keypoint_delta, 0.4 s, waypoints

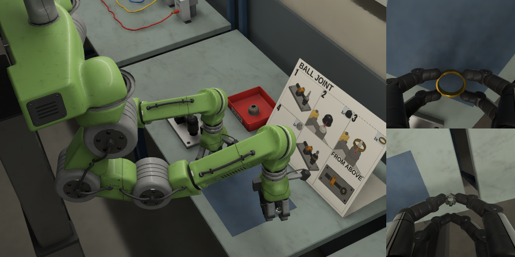R 119 1100 877, 0 100 0, 19 0 -98, 11, tips 18 -13 146, 18 14 146, -18 5 145, -18 -5 145. L -26 1230 1196, 0 100 0, -63 0 -78, 29, tips 19 24 130, 18 -22 130, -18 -22 130, -18 22 130. Base. Camera 1260, -5 67 74, 100 8 0

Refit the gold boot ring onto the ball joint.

R500500500502500489498500511t501515493i499476488m500478488r500520488 L501470503509500511490500488t500498499i500506498m500506498r500494498 B500500500
